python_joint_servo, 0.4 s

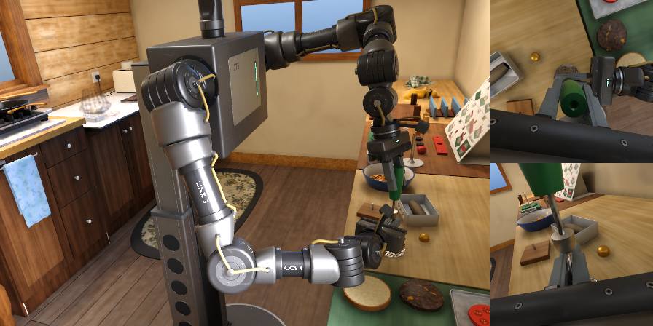R joints 18 16 -26 85 -48 5 -162, 529 -9 76, 34 93 -14, 94 -34 0, 5. L joints 103 2 -109 99 -62 -6 -25, 525 -25 199, 25 -16 -95, -53 -85 0, 28. Torso joints 829. Base. Camera 493 -923 632, -35 85 -39, 93 35 -7
right.servo_j([0.315, 0.281, -0.449, 1.475, -0.843, 0.092, -2.830])
right.gripper.move(0.005)
left.servo_j([1.790, 0.029, -1.902, 1.722, -1.084, -0.105, -0.441])
left.gripper.move(0.028)
torso.move(0.829)
base.move(0.000, 0.000, 0.000)

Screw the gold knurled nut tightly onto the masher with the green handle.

right.servo_j([0.314, 0.281, -0.448, 1.475, -0.842, 0.093, -2.831])
right.gripper.move(0.000)
left.servo_j([1.718, 0.022, -1.940, 1.696, -1.048, -0.171, -0.470])
left.gripper.move(0.018)
